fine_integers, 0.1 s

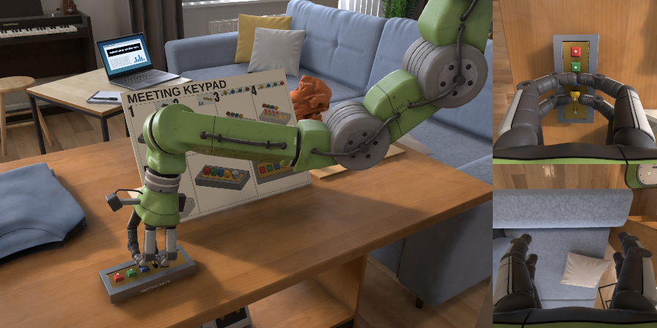R 387 -733 208, 0 0 -100, 0 100 0, 126, tips 18 -74 147, 18 74 147, -18 74 147, -18 -74 147. L 284 645 39, -1 28 -96, 100 -4 -2, 0, tips 18 8 130, 18 -4 130, -18 -11 130, -18 13 131. Base. Camera -362 841 574, 75 -48 -46, -53 -85 1
38733,-73345,20793,-2,-31398,-29,12610,1843,-7383,14668,1842,7364,14673,-1842,7364,14673,-1842,-7364,14674,28445,64520,3895,-21121,-20174,-2742,0,1838,769,12981,1842,-409,13013,-1842,-1133,13034,-1842,1295,13070,0,0,0

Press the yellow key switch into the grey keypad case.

38738,-73365,20784,-1,-31408,-17,12610,1843,-7381,14669,1842,7362,14675,-1842,7362,14674,-1842,-7362,14674,28446,64504,3804,-21122,-20172,-2744,0,1837,513,12817,1842,144,12666,-1842,-550,12775,-1842,660,12762,-12,7,-1
